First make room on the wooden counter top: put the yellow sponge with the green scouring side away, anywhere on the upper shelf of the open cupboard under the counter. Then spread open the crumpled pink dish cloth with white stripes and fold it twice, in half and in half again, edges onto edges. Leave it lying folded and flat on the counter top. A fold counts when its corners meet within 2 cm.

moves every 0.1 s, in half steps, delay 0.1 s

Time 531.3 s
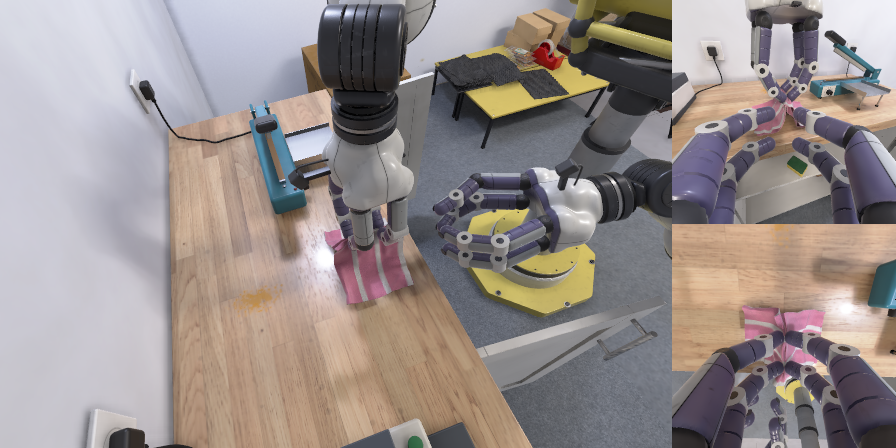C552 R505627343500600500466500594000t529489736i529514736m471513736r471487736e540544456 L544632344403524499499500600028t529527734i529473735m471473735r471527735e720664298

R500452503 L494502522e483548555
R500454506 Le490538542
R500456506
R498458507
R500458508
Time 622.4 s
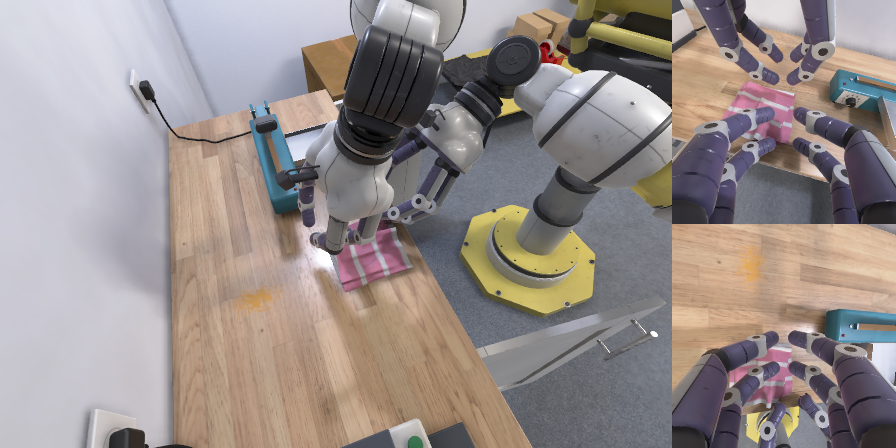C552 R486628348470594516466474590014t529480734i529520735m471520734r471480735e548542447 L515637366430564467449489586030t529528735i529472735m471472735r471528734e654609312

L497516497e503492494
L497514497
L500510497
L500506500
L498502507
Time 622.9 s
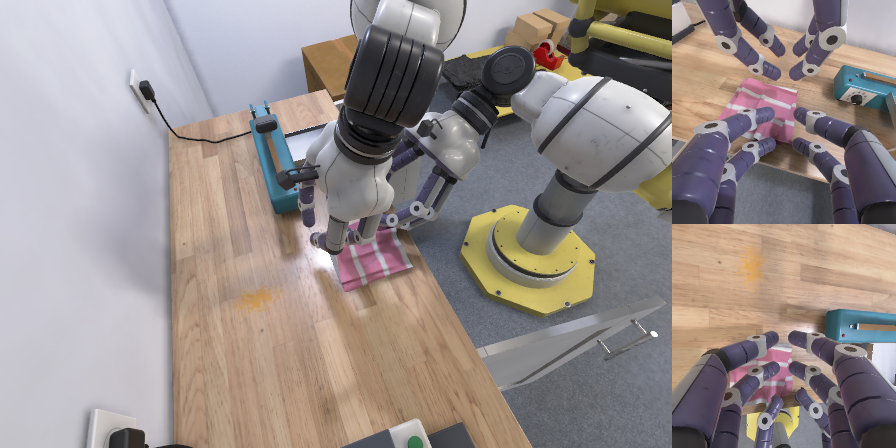C552 R486628348470594515466474590014t529480734i529520735m471520734r471480735e548542447 L514641365431564467449489585030t529528735i529472735m471473734r471528734e655607311

L494502511m500498501
L494502514
L494502514
L495504515
L495504513
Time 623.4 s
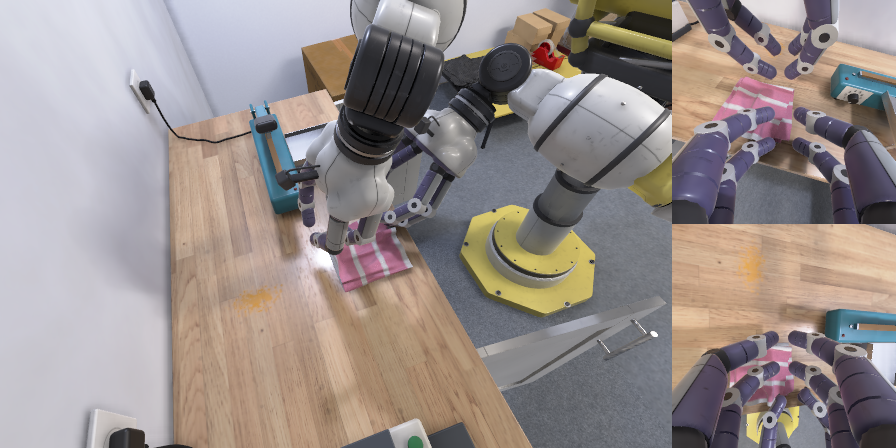C552 R486628348470594515466474590014t529480734i529520735m471520734r471480735e548542447 L513641367431564467449489586030t529528735i529472735m471472735r471528734e653607313

L497504508
L498504504
hold
Lm500501500
hold
L497504503
L494504508
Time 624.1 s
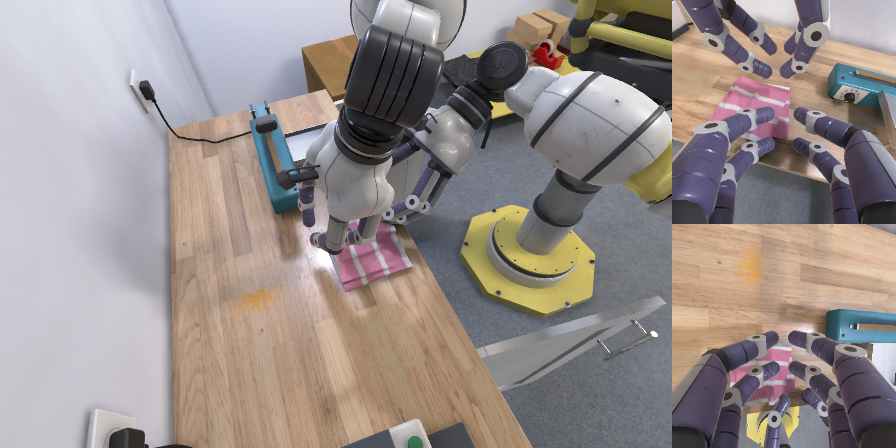C552 R486628348470594515466474590014t529480734i529520735m471520734r471480735e548542447 L513641369431564467449489586030t529528735i529472735m471471735r471528734e652607314

L491504511
L491504511
L494504508m500502500
Lm500502499
hold
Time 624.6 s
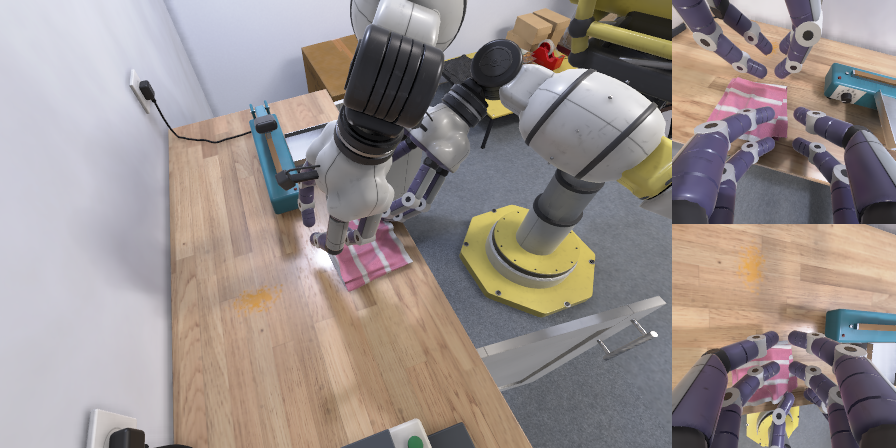C552 R486628348470594515466474590014t529480734i529520735m471520734r471480735e548542447 L511641371431564467449489586030t529528735i529472735m471472735r471528734e651606316

hold
hold
L499492501
L500482500500502500500m500500501
L503474500496506501500m500499501
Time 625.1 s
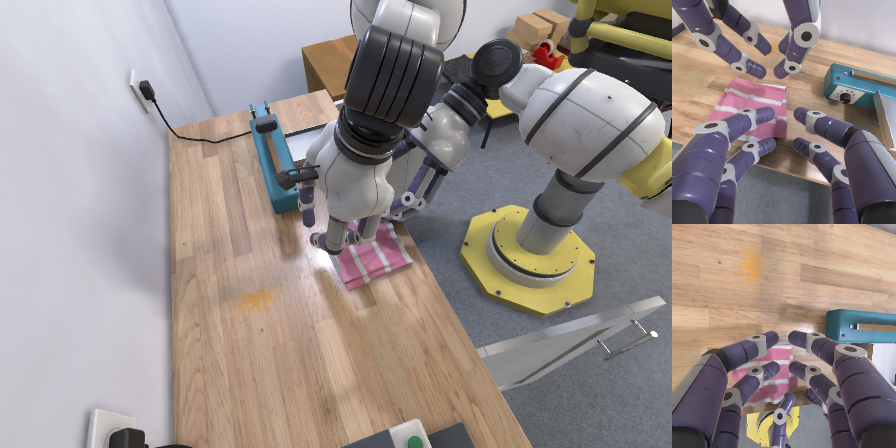C552 R486629348470594515466474590014t529480734i529520735m471520734r471480735e548542447 L511640371431564467450489586030t529528735i529472735m471473734r471528734e651606316

L510474499492510500500
L514480498487518498500
L516486496484522498500
L516492496483524499500
L516492496482526498500
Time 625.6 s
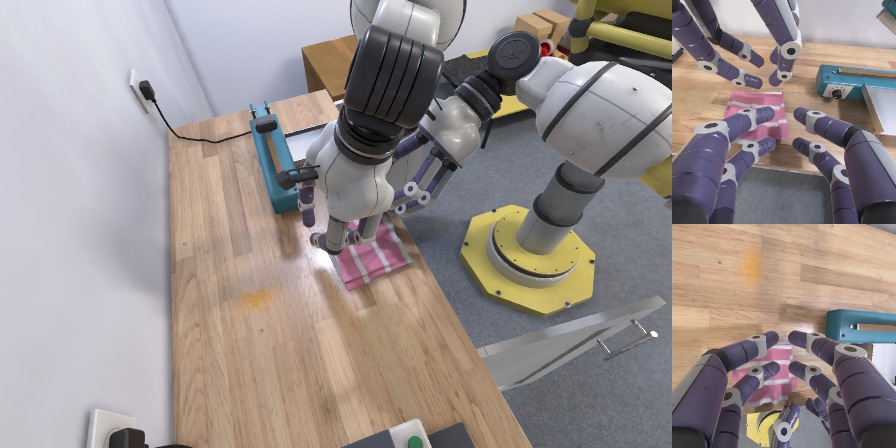C552 R486629348470594515466474590014t529480734i529520735m471520734r471480735e548542447 L514635371427561471462499593030t529528735i529472735m471473735r471528734e654601311

L516492496483524497500
L516492496487520498500
L510498499493512498500
hold
L497500500
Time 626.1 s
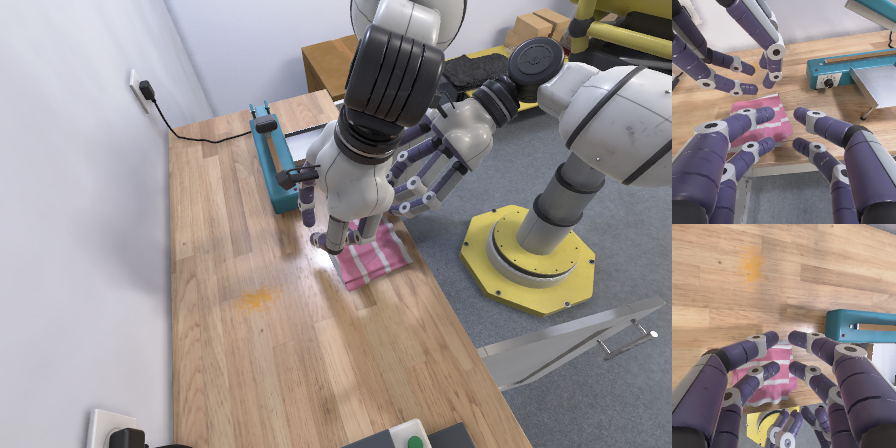C552 R487628348470594515466474590014t529480734i529520735m471520734r471480735e548542447 L517633371423558476478511597030t529528735i529472735m471473735r471528734e659597303

hold
hold
hold
R498512513503494500500 L489502494491506503500
R498524527506486500500 L476504487481510504500
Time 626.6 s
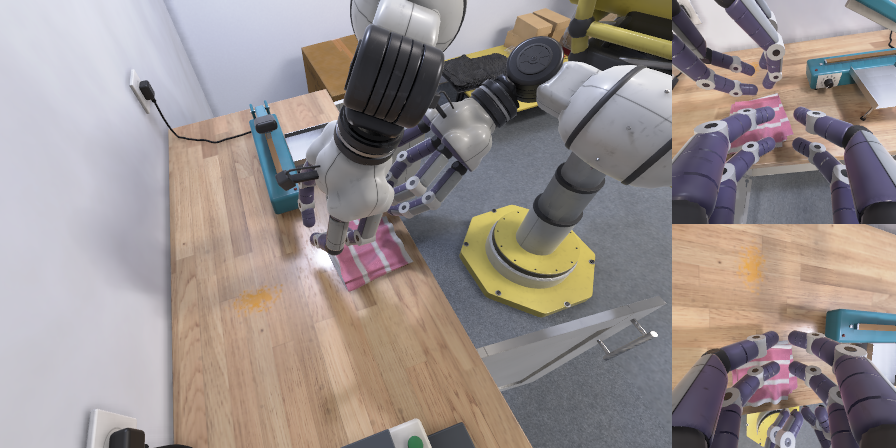C552 R486629348470594515465474590014t529480734i529520735m471520734r471480735e548542447 L516633371423559476479512597030t529528735i529472735m471473735r471528734e659597303

R496532534508484500500 L469504482479512504500
R496530534509484497500 L471506484479514504500
R498528527507486499500 L478506485481512504500
R499526523504490499500 L482510487484510504500
R499526517504494499500 L489512491
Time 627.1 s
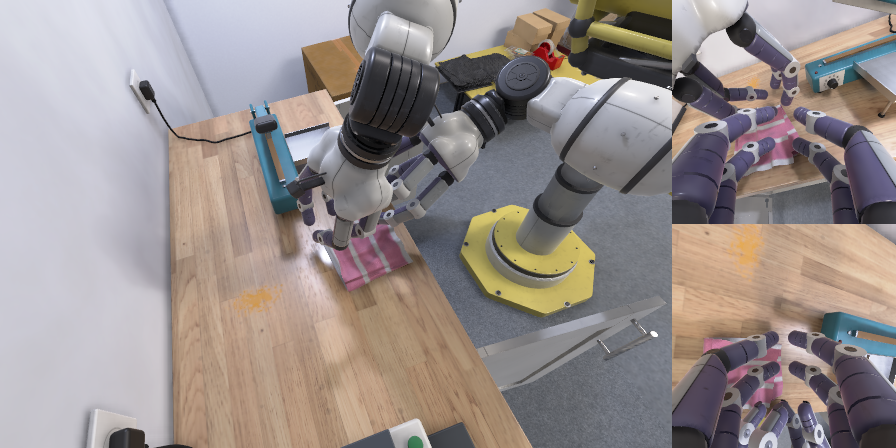C552 R486637356467593517453468582014t529480734i529520735m471520734r471480735e543541454 L509634366418551474488529595030t529528735i529472735m471473735r471528734e659594303

R500520508 L496516496496504501500
R501518501 L500516497
R500518500 L501516499
R500520500 L500516500
R500518500 L500516500
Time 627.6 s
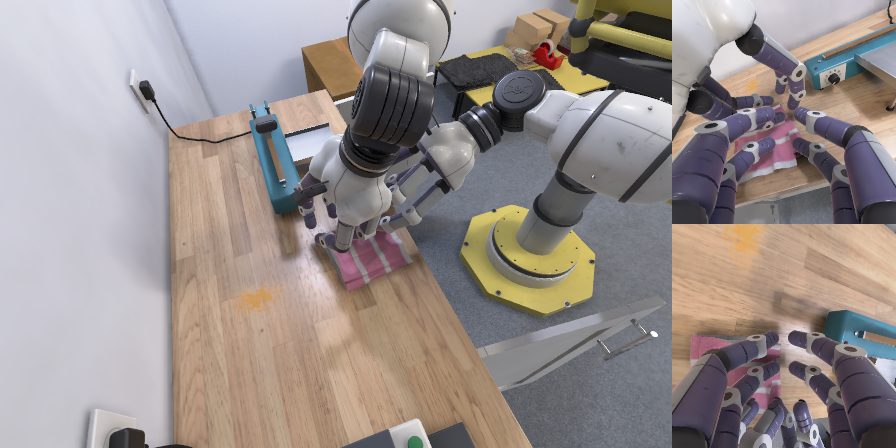C552 R485642358467593518452467581014t529480734i529520735m471520734r471480735e541543455 L508638365417550474490533594030t529528735i529472735m471473735r471528734e660595302

R500510500 L500510500
L501504499
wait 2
Rr500498501
hold
Rr500497501
L500502497
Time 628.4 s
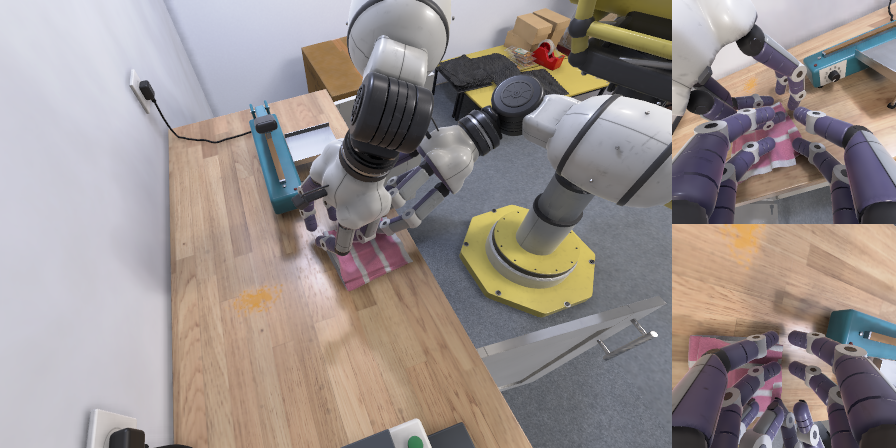C552 R485644358467593518452467581014t529480734i529520735m471520734r471482734e540544455 L508640365417550474490532594030t529528735i529472735m471473735r471528734e660597302

Rr500497502
hold
Rr500497502 Lr500500501
hold
Rr500496501 L500502500
L500504500
R497502500 Lr500501500
R492502497 Lr500502500
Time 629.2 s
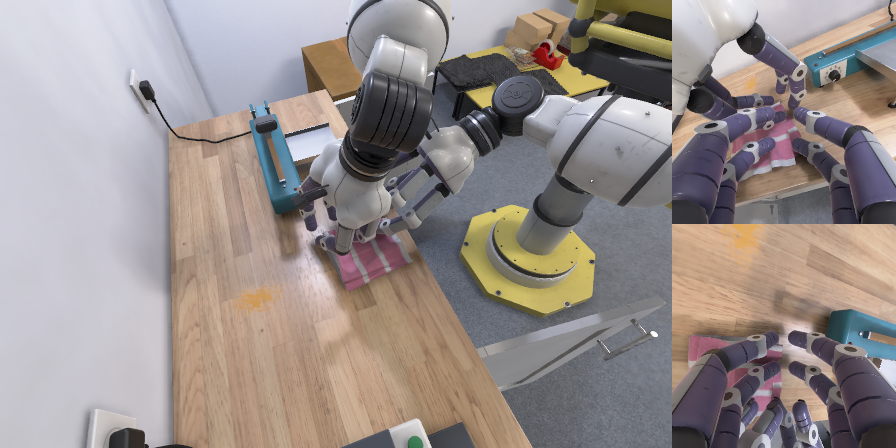C552 R485644358467593518452467581014t529480734i529520735m471520734r471481734e540544455 L508640365417550475490532594030t529528735i529472735m471473735r471526735e660597302

R487502495r500496502 L499504499
R486502494
R486502494 Lr500503501
R485502495
R489504497r500497501
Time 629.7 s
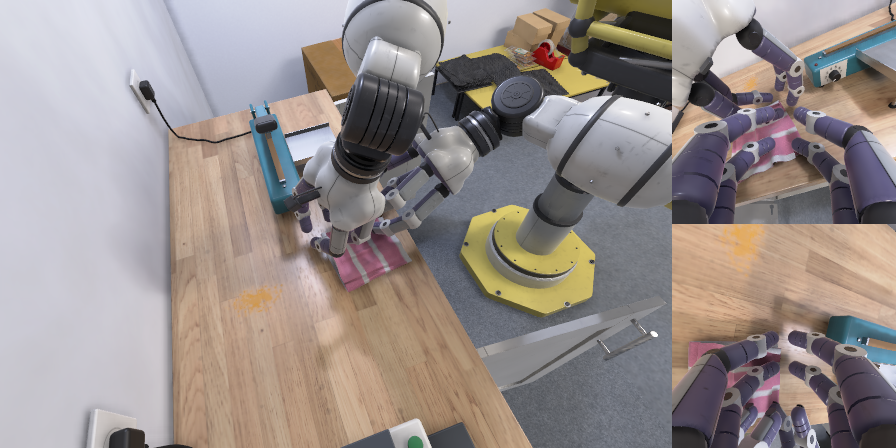C552 R483643357468593518452467581014t529480734i529520735m471520734r471480735e541546453 L508640365417550474490532594030t529528735i529472735m471473735r471526734e660597302

R493504498 Lr500504501
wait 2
Rr500497501 Lr500504501
R494502500
R490502498 Lr500505502
R489504497
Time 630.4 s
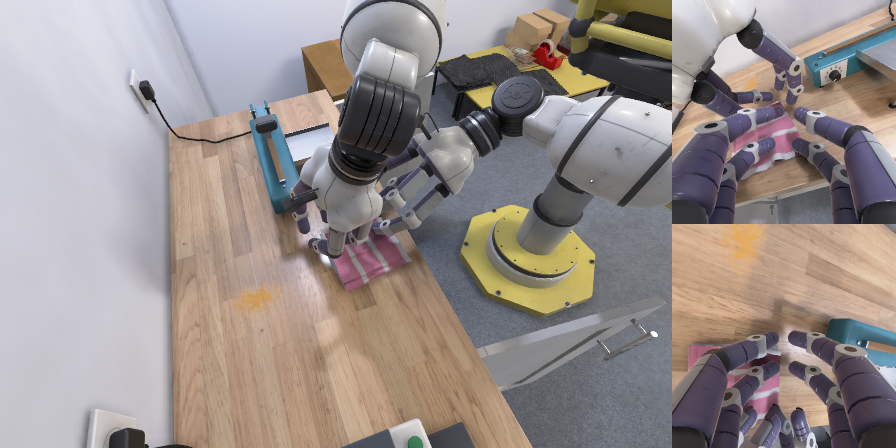C552 R482643356468593518452467581014t529480734i529520735m471520734r471480735e541547453 L508640365417550474490532594030t529528735i529472735m471473735r471527734e660597302

hold
R497502500
hold
hold
R497490500 L500494500t500494500i500505500m500505500r500496501
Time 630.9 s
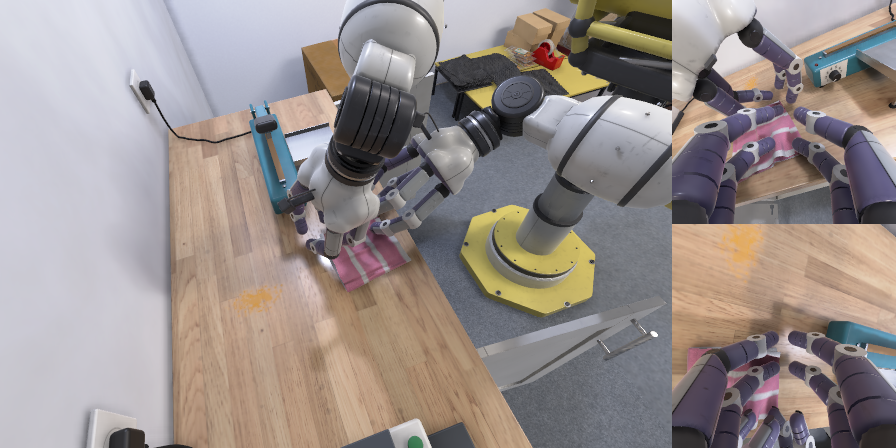C552 R480643356468593518452467581014t529480734i529520735m471520734r471480735e542547452 L508640365417550474490532594030t529528735i529472735m471473735r471527735e660597302

R499476499e507482502 L500484500r500495500
R500464494500498500500r500498501 L500476503503498500500i500505500m500505500
R506462489500494500500r500502499 L503474506504494502500t500496498i500506498m500507498r500492497
R511468473503488500500 L508480512508484503500t500500499i500501500m500501500r500499500
R518474458506482500500 L512486516515474505500t500501500
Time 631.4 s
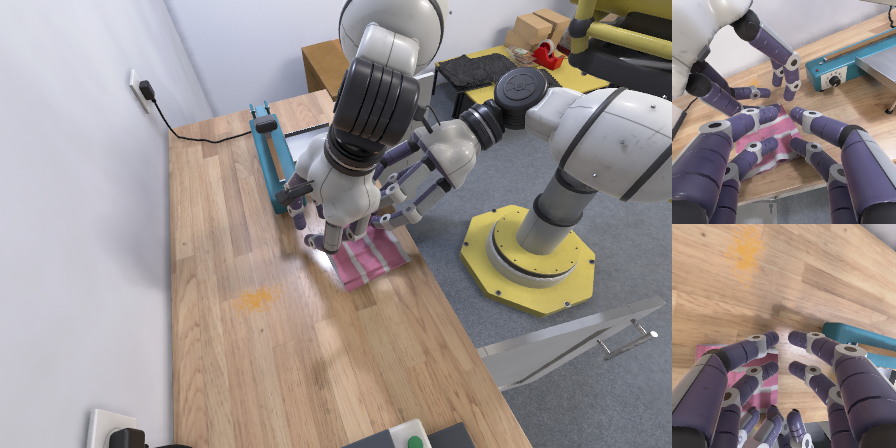C552 R481637355467593517450467580014t529480734i529520735m471520734r471478736e543544452 L508636365417550474489531594017t529521734i529478734m471479734r471521734e660595302

R524478447507480502500 L518492519517470506500r500502501e466504540
R524480444506478503500r500501500 L516496517517468506500e465478539
R531484449506476503500 L515494522517468506500e463464540
R539490457504478502500 L515496519517468506500e462462544
R553502469504482502500 L512500516515472505500e468460539
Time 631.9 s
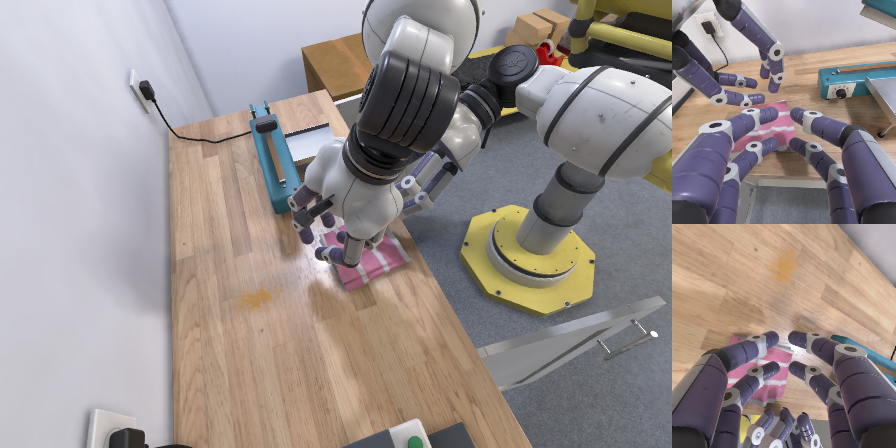C552 R487631342464592516436464568014t529480734i529520735m471520734r471480735e552545441 L513633369423551462464514592018t529522734i529478734m471478735r471522735e653593310

R560512485503486503500 L508504512511476503500e474458533
R567516489503488503500 L508502509508480503500e476456530
R567514492503490500500 L510502513508480503500e478458532
R560514490503490500500 L508502509510482502500e481466526
R547510492501492499500 L505502506508486500500e487472521
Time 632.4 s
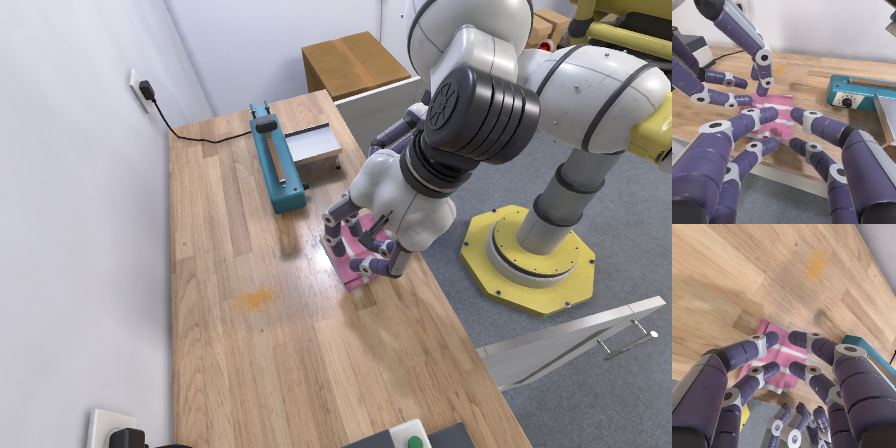C552 R502633337460591514428460557014t529480734i529520735m471520734r471480735e554541440 L516634372429551451444502583018t529522734i529478734m471478735r471522735e646583318

R528512498503496497500 L504506504504492499500
R507498499
hold
hold
hold
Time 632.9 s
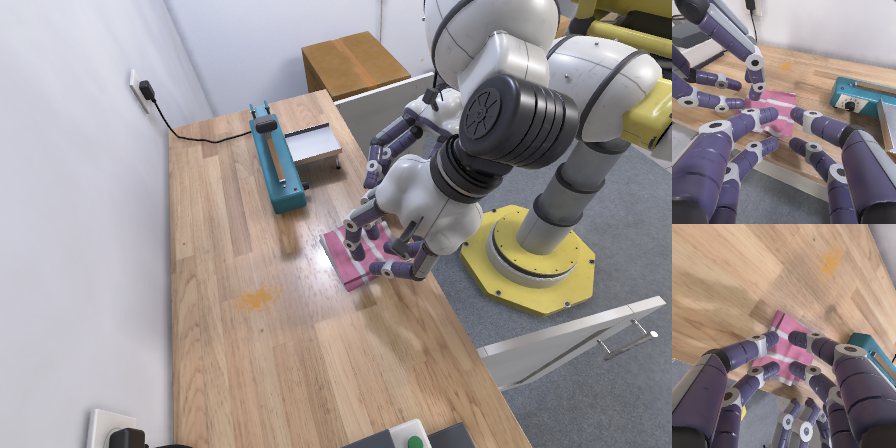C552 R509635336459590514426458553014t529480734i529520735m471520734r471480735e555539440 L517634373432553448439498579018t529522734i529478734m471478735r471522735e644580322

hold
R501498499
L500500500
R501500499
hold
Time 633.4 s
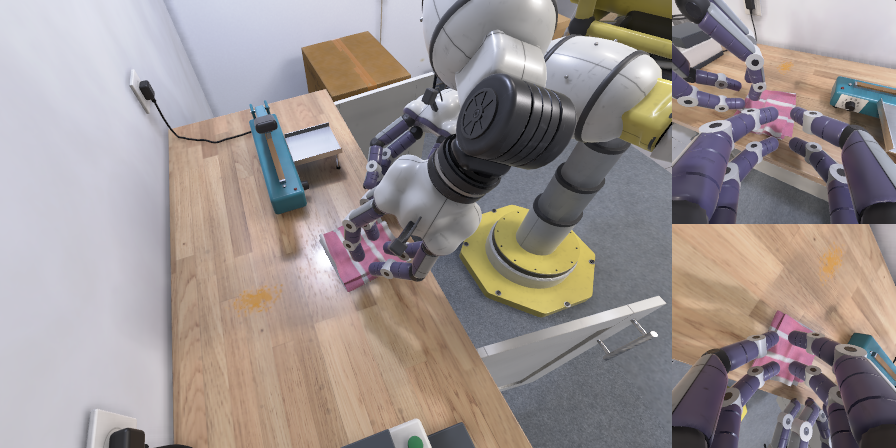C552 R509635336460591514426459554014t529480734i529520735m471520734r471480735e555540440 L517634372432553449439499579018t529522734i529478734m471478735r471522735e644580322

hold
L500500500
R503502503 L493502496500496500500t500499500i500503499m500503499r500497499e494488508
R508510506e498498504 L481504488497492500500t500495498i500508497m500508497r500492497e485468528
R513518507 L471506484496488498500t500498499i500503499m500504499r500497499e479464539
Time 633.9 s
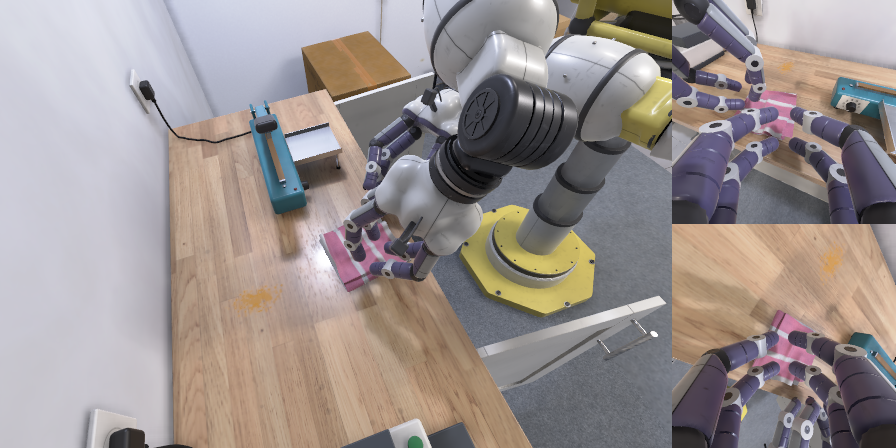C552 R510635336460590514426459554014t529480734i529520735m471520734r471480735e555540440 L516635372433553447437499578016t529521734i529479734m471480734r471520734e643579322

R514522509 L469508482496488498500t500495499i500507498m500507498r500493498
R511518506 L475512485496490498500t500501501i500499501m500499501r500501501
R507518502 L487516493t500498499i500504499m500503499r500496499
R503520500 L496516498t500503501i500495502m500494502r500506502
R503518500 L500516497i500495502
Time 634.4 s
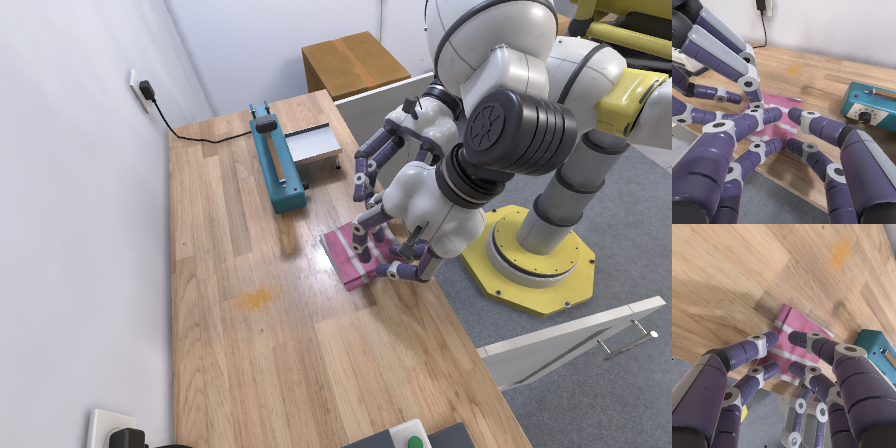C552 R512640338459590514426459554014t529480734i529520735m471520734r471480735e554540441 L510638368439552440431502572007t529517733i529485733m471485733r471515733e639576331

R501516501 L500516497
R500516500 L499516499
R500514500 L500514500
hold
hold
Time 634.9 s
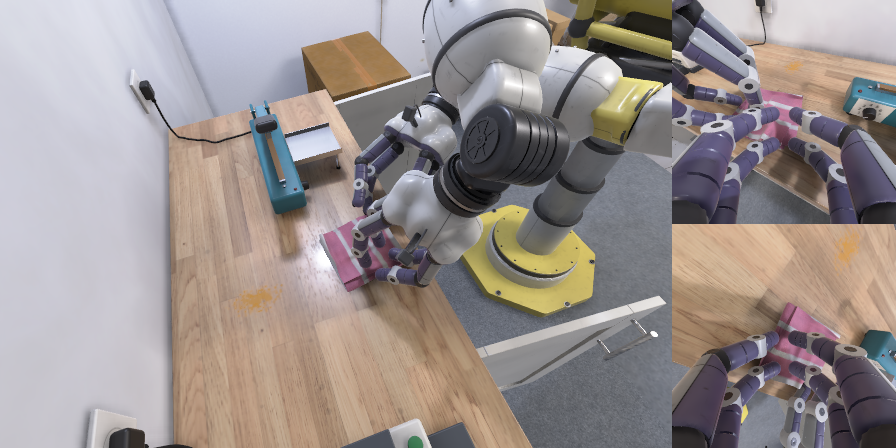C552 R512644338460590514426459554014t529480734i529520735m471520734r471481734e554542441 L510641368438551440431502573014t529520734i529480735m471480734r471520734e639578331

hold
Rr500498501
hold
Lt500499500i500502500m500501500r500498500
L499504501500496500500t500496500i500505500m500504500r500496500
Rr500497501 L497504506500490500500r500495500
L496504507501486499500t500496500i500505500m500504500r500495500
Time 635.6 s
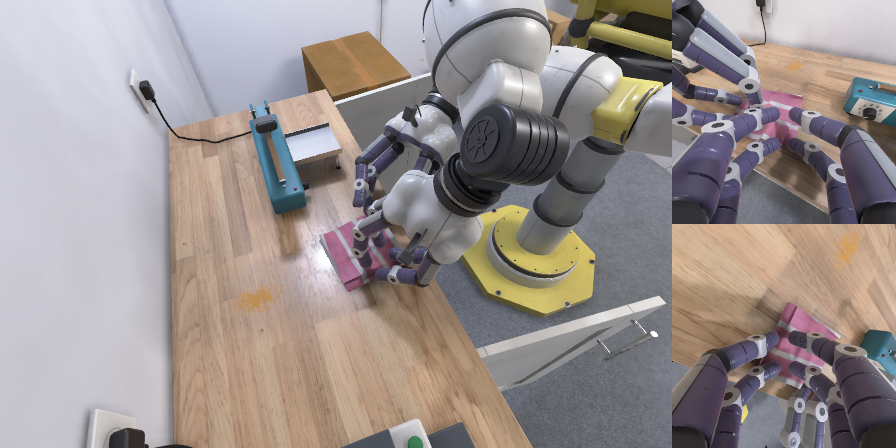C552 R513644338460590514426459554014t529480734i529520735m471520734r471481734e553542441 L510641368439551440431502572011t529519734i529482735m471481734r471519734e638578331

L497504508501486499500t500496500i500505500m500505500r500495500
L497504506500488500500t500496500i500505500r500495500
Rr500497501 L497504506500492503500t500496500i500505500m500505500r500495500
L498504504501496501500t500496501i500505500m500505500r500495500
Rr500496501 L500504503500498500500t500496500i500506499m500506499r500495500
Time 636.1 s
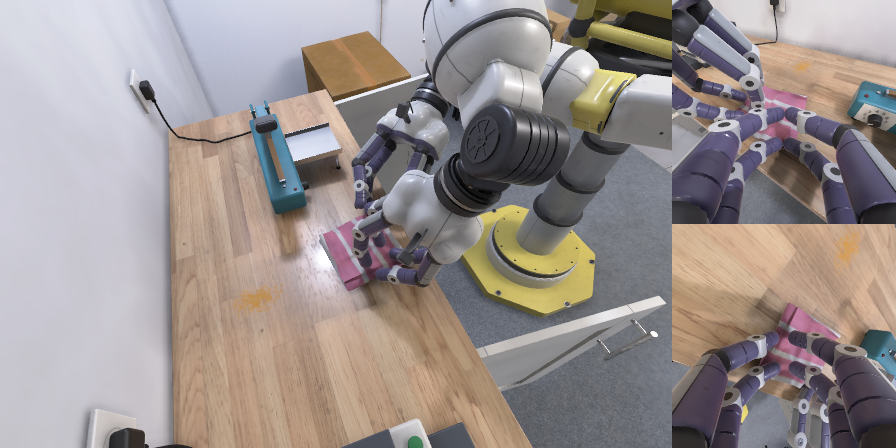C552 R513644338460590514426459554014t529480734i529520735m471520734r471481734e554542441 L510641369446551433423502564000t529512734i529489735m471485735r471511735e635579340

Lt500494500i500506499m500501499r500495500
Lt500496498i500505498m500505498r500497499
Lt500488494i500517492m500517493r500486493
Lt500479490i500531484m500531486r500474486
L499504501t500472486i500540477m500540479r500464479
Lt500473486i500540478
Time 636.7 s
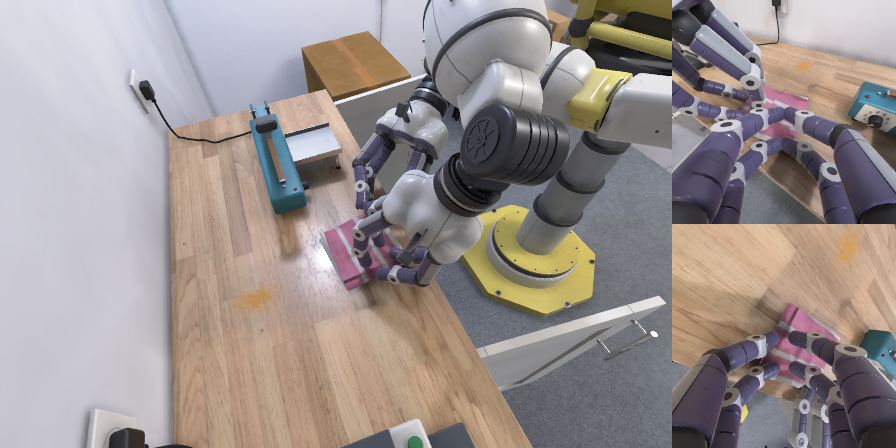C552 R513644338460590514426459553014t529480734i529520735m471520734r471481734e553542441 L510641369447551433423503563000t529509735i529490735m471488735r471507734e634579341

Rr500496502 Lt500472485i500542476m500541478r500463478
L499498501t500471485i500543475m500542477r500461477
L499492501i500544475
L499488501t500471484m500542476
L500486500
L500486500
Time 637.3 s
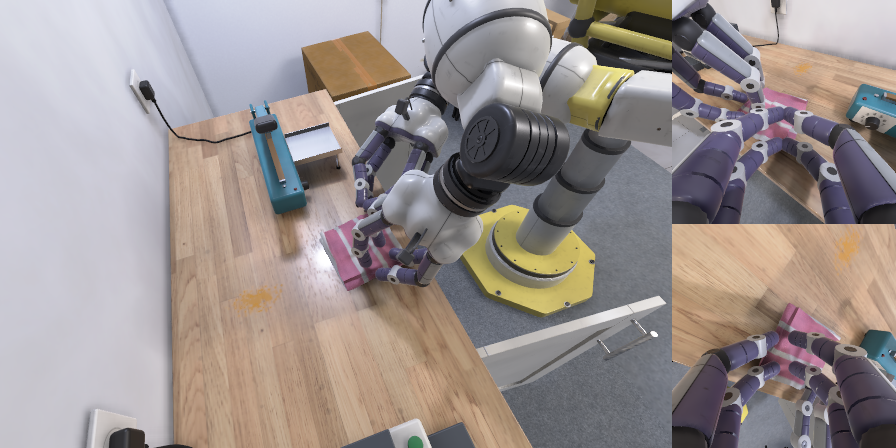C552 R513644338460591514426459554014t529480734i529520735m471520734r471481735e554542441 L509639369446551433423502563000t529509735i529490735m471488735r471507734e634578341

Rr500495501 L500488500
L500492500
Lt500489495i500517492m500518493r500486493
Rr500496502 Lt500492496i500513493m500514494r500490494
Lt500495497i500510495m500511496r500494496
Lt500495496i500509495m500509495r500494496
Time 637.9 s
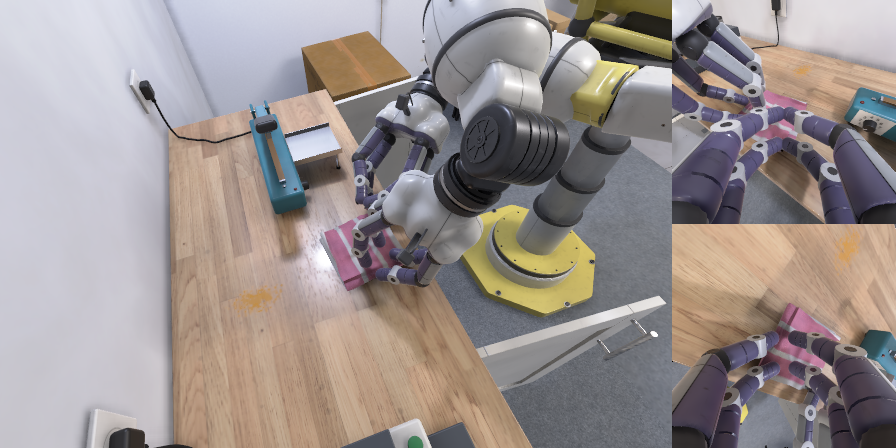C552 R513644338460591514426459553014t529480734i529520735m471520734r471480734e554542441 L509637369446551433423502563000t529509735i529489735m471488735r471508734e634577340

Lt500498498i500505497m500506497r500497498
Lt500499499i500503498m500503498r500499499
Lt500499499i500502499m500502499
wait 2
Rt500498500i500503500m500502500r500493502 L521498508498506504500t500500499i500501499m500501499r500500499e509480480
Rr500492502 L546494514496514507500t500508500i500492500m500493500r500508500e521452458
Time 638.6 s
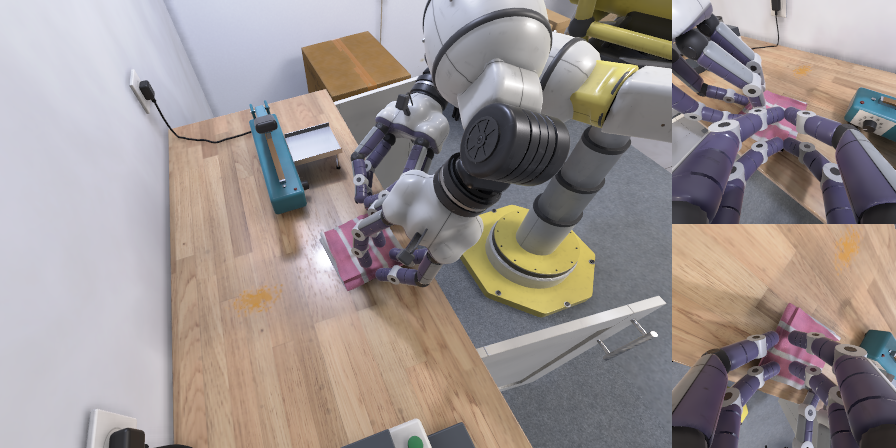C552 R513644338460591514426459553014t529480734i529520735m471520734r471480735e554542441 L510637369446551433423502564000t529511734i529489735m471488734r471511734e634577340

Ri500502500 L569488520493520510500t500517501i500483501m500484501r500517501e529462443
R500502500r500492502 L574488518494522508500t500517501i500482501m500483501r500518501e535488432
R494492500 L576490505496526507500e546492415
R489478500 L571488485496528507500t500503500i500495500m500496500r500505500e558476407
R486470500499500499500 L563490468496532504500t500499500i500499500r500501500e574474395
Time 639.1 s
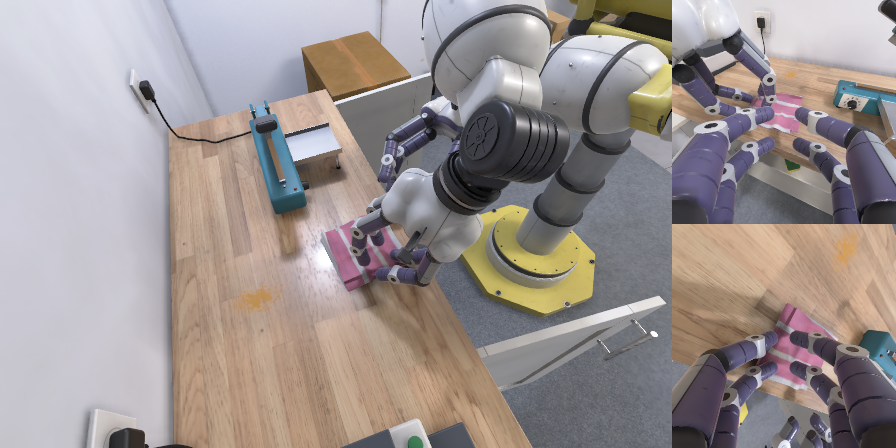C552 R512642338460591514426459553019t529478735i529522735m471522735r471474736e553541441 L527633373428541445439499579034t529530734i529471735m471471735r471529734e643570324

R483466502497498497500r500503499 L552492456499534501500i500501500r500499500e588472389
R474464511493494496500r500505498 L547492448500534500500m500501500
R470470520487490493500r500505498 L545494449500536500500
R464478529482484487500r500503499 L544492448500536500500
R468486530479482484500 L541492450500534500500
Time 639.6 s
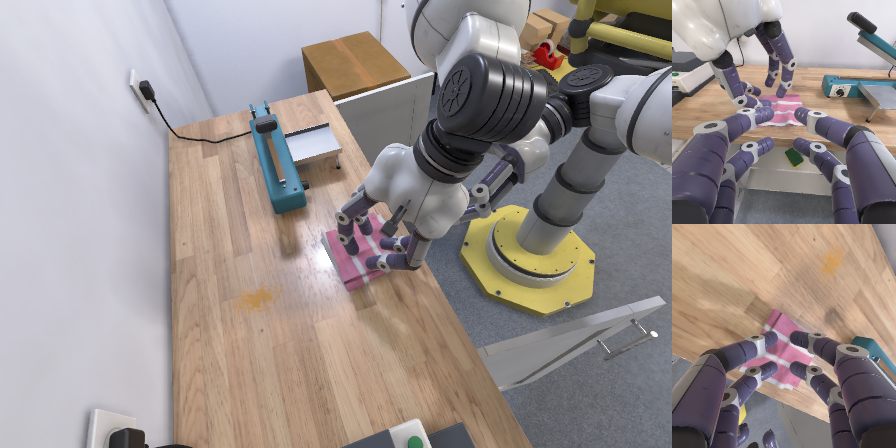C552 R506634340463593505422465552019t529478735i529522735m471522735r471477735e548537449 L540631364412537469467500594032t529529734i529471735m471471735r471529734e667564295

R474492528482486487500 L529494464501524499500t500499500i500501499m500501499r500499500e597506428
R488496517490492490500 L516496482501514499500e556522461
R494500508493494493500 L507498490501508499500m500501500e533532477
R494502508495494494500 L506502492500506500500e527550480
R493496510495494494500 L503496503501506501500e529590475
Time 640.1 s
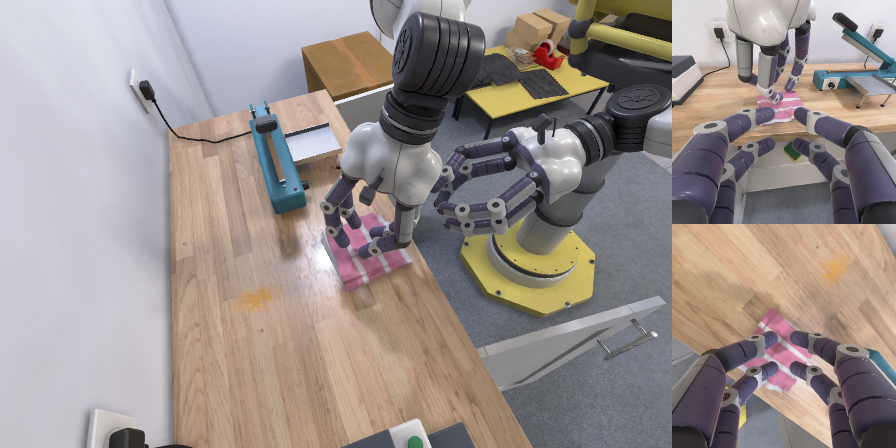C552 R502633344471595490414478546019t529478735i529522735m471522735r471477734e536535468 L546630358409538484483500599030t529528734i529472734m471472734r471528734e688566279

R494496511495496494500 L506498503501506501500e535626476
R494500508496496496500 L506500492500506503500e543642479
R494502514495492494500 L506500478e547634486
R499502528488484490500 L505502482e534590493
R502496540482478490500 L499498493
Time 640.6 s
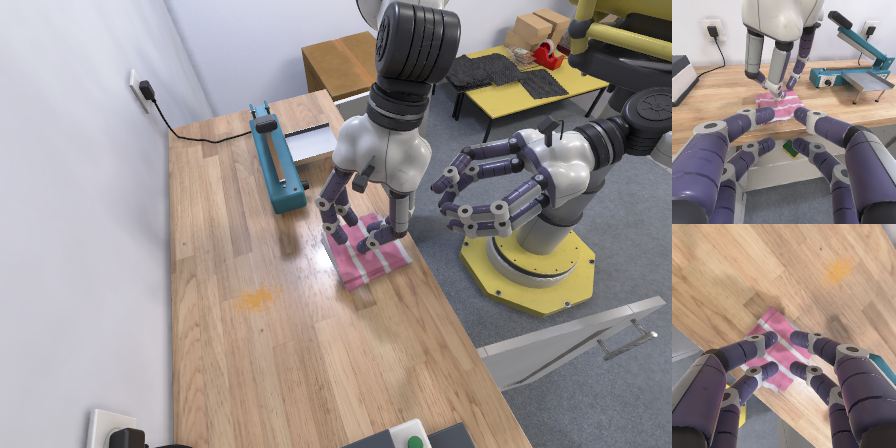C552 R501633347476596484410484541019t529478735i529522735m471522735r471477734e532536476 L548630356409540488487500599030t529528734i529472734m471472735r471528734e697594274

R510496551481472488500 L500502503498500504500
R516500549482472487500
R516500543485476487500
R513500534489482488500
R508498517493488493500
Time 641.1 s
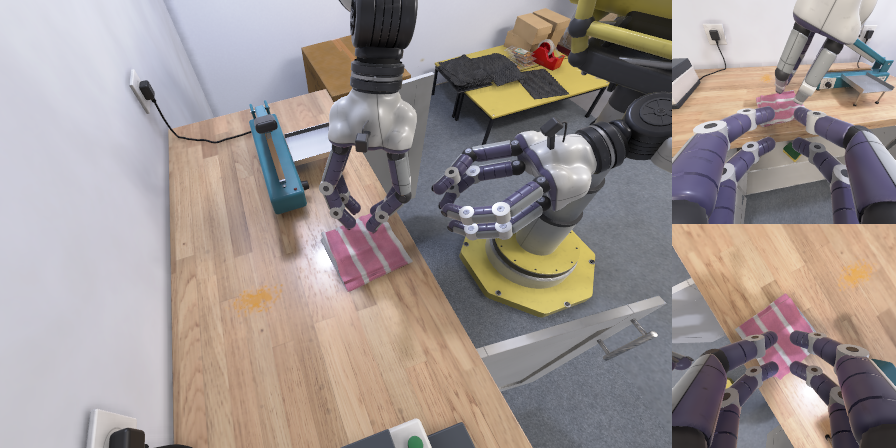C552 R505632358490593465402497521019t529478735i529522735m471522735r471477734e521541502 L548630356408538489488500599030t529528734i529472734m471472735r471528734e699598274

L499502499
R500502500
R500500500
hold
Rt500502500i500498500m500498500r500502500 Lt500498500i500501500m500503500r500498500
R500498489504506502500t500503499i500496499m500496499r500504499 Lt500496500i500504500m500505500r500496500
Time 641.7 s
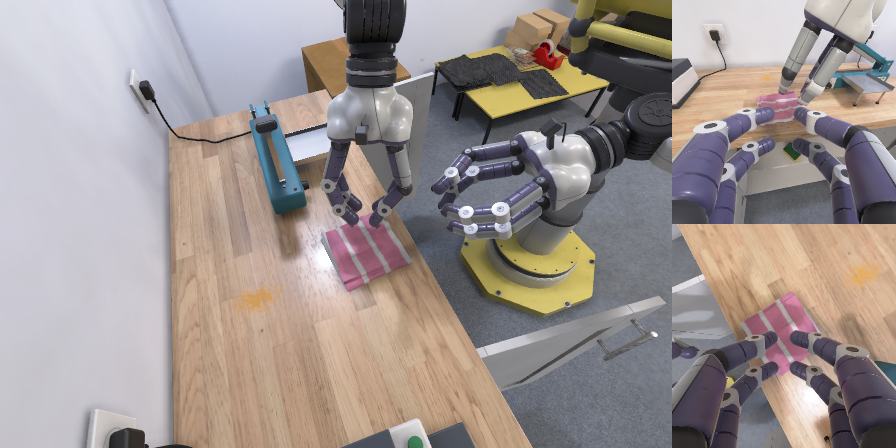C552 R506632359493593463402500518019t529478735i529522735m471522735r471477734e519543507 L547630356408537488487500599030t529528734i529472734m471472735r471528734e699599274

R501496475508514506500t500501500i500499500m500499500r500501500e519472447 Lt500496500m500505500r500495500
R503496462511516509500t500503499i500495498m500495498r500504498e528464427 L496500507501496499500t500496500i500504500m500505500r500495500e476458506
R501496463512516510500t500500501i500500501m500500501r500500501 L488502514501490499500t500496500i500504500r500496500e447412517
R500496467511516509500t500502499i500496499m500497499r500503499 L478500521499486499500t500499500i500502500m500503499r500498500e433422528
R500494465512518510500t500499501i500502501m500502501r500499501 L475500523499482496500t500494498i500509497m500510496r500491497
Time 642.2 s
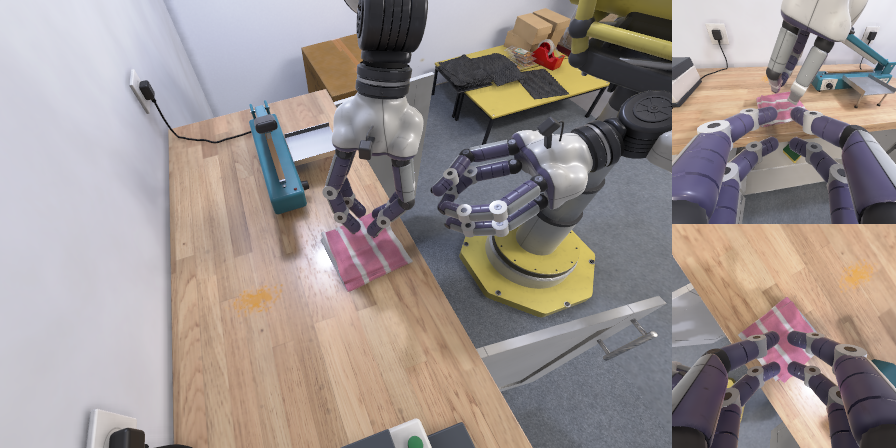C552 R505632353486594470404494527011t529481734i529518734m471518734r471481733e524538495 L546630357408537486484499599019t529522734i529477734m471479735r471522734e695591275

R501496452515520513500 L466504534502474493500t500499500i500501500m500502500r500498500
R505496444517524515500 L455504545500468494500t500495499i500507498m500507498r500493498
R509500439517526515500 L450506552499464493500t500502501i500498502m500495502r500504502
R520504437517526512500 L449504551499462493500t500502501e370492619
R534512443514520509500 L449504548500462494500e382458622
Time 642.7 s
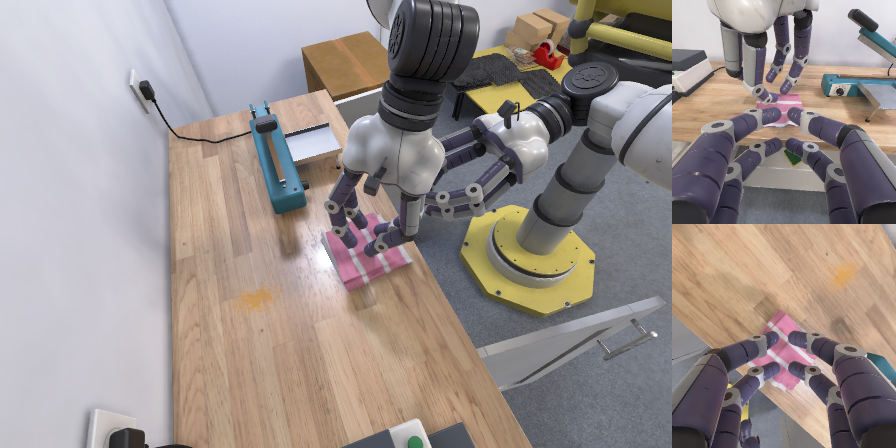C552 R505631341474596487412482544014t529480735i529519734m471520734r471481734e536535468 L537631365415541466462500593008t529517733i529483733m471485733r471516733e668588293

R540518452510516507500 L445506541500466494500e397430619
R544522459507514504500 L444508528502474493500i500499500e423422605
R542524463506510500500 L443506510503480492500e448434582
R533528471504506502500 L446506496506488492500e472466549
R520526484501504501500 L448506491506494492500
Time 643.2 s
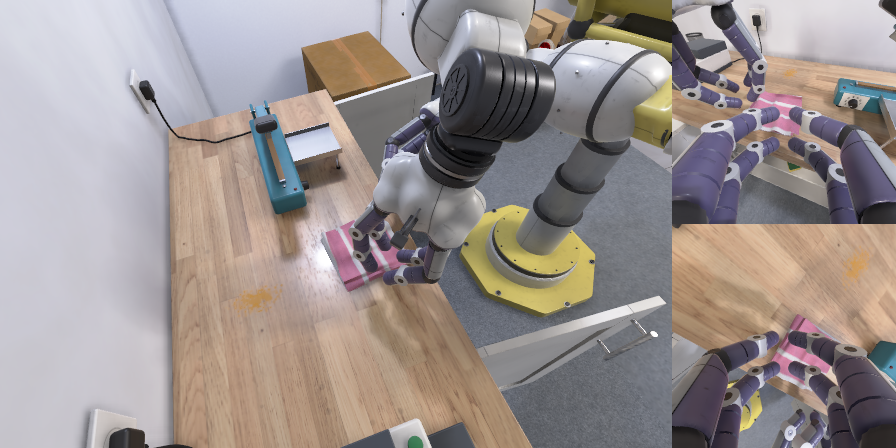C552 R516635330472596502420476555014t529480735i529520734m471520734r471481734e551541444 L523634372431545444438502578014t529520734i529480735m471480734r471520735e644574322

R511530495 L452510487507496493500
R501528501 L456514489506498495500
R498524504 L473516492503500497500
R500518503 L489518497
R500512500 L497520500501502501500
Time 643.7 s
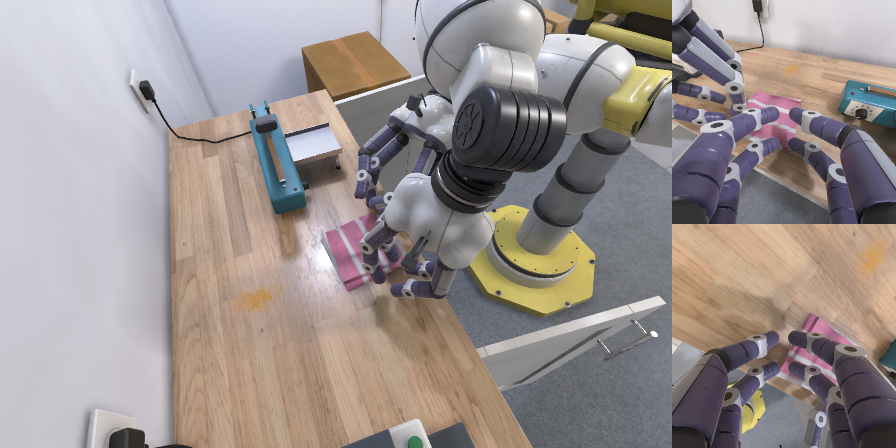C552 R518642328472596504421475556014t529480735i529520734m471520734r471481734e552544441 L511637369437552441433503574015t529520734i529480735m471480734r471520735e640574330

R500504500 L497520497
L499518499
L499514499
hold
hold
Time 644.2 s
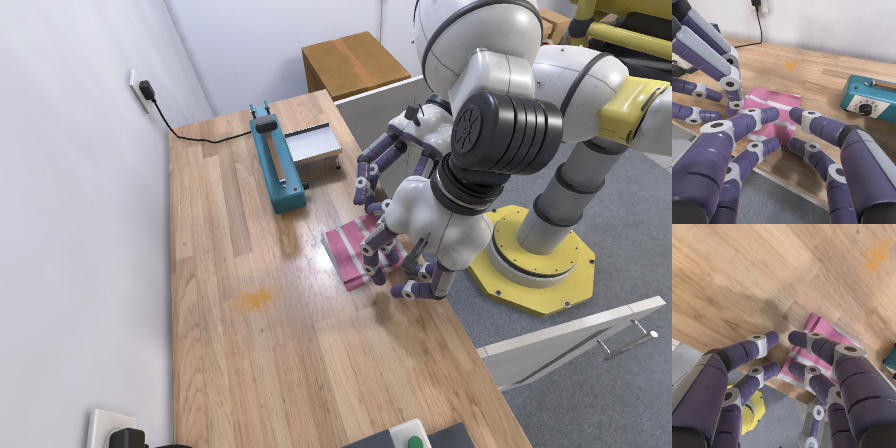C552 R518644328472596503421475556014t529480735i529520734m471520734r471481734e551545442 L511641369437551442433502575015t529520734i529480735m471480734r471520735e640577329

hold
hold
hold
R497502500 Lm500499501
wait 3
R500500506
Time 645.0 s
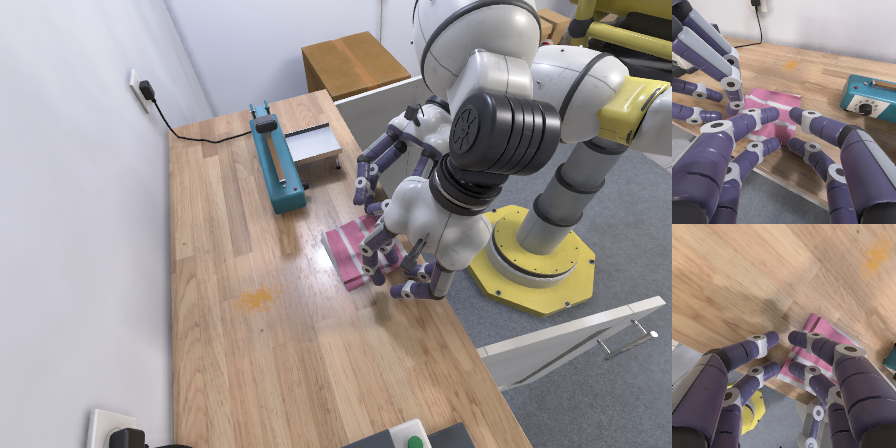C552 R518644328472596503421475556014t529480735i529520734m471520734r471481734e551545441 L511641369437551442434502575015t529520734i529480735m471480734r471520735e640577329

R497502511
R495500515 Lm500498501
R497500514
R497500514
R497500514
